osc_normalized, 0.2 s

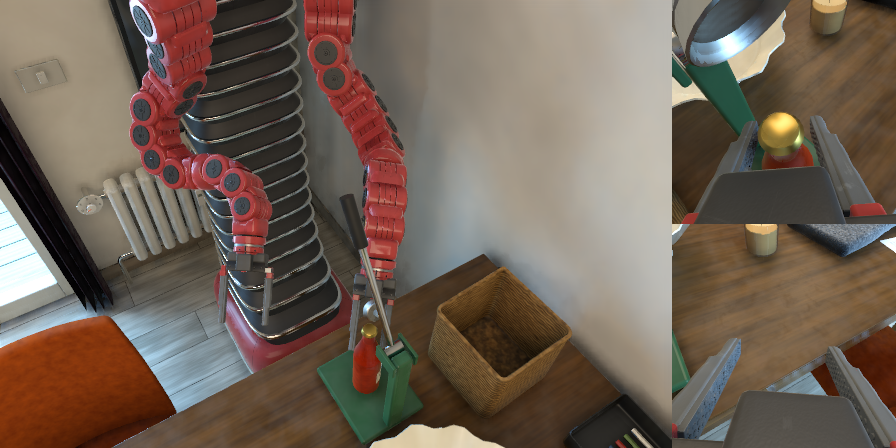R 487 -269 946, 67 -47 -57, -57 -82 0, 80. L 687 -90 977, 58 -50 -64, -65 -76 0, 48. Camera 1106 -394 1927, -57 33 -75, 51 86 -1

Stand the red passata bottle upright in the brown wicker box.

[0.000, 0.000, 0.000, 0.000, 0.000, 0.000, -1.00, 0.000, 0.000, 0.000, -0.003, 0.005, -0.004, 0.81]
